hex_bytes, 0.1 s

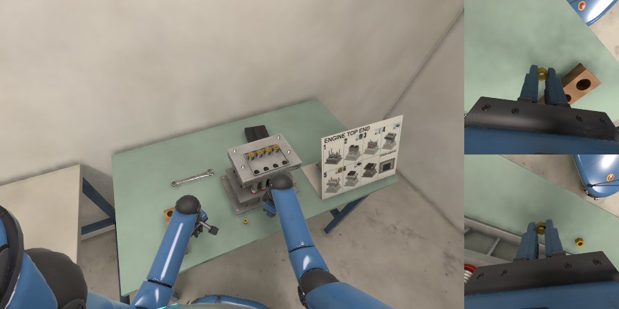R 163 868 377, 0 100 0, -55 0 -83, 16. L -137 869 297, 0 100 0, -64 0 -77, 16. Base. Camera 924, 0 79 62, 100 0 0

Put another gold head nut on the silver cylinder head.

7F48047EB800800800FEB7F97E57EF7FA8037E4FFA800800800
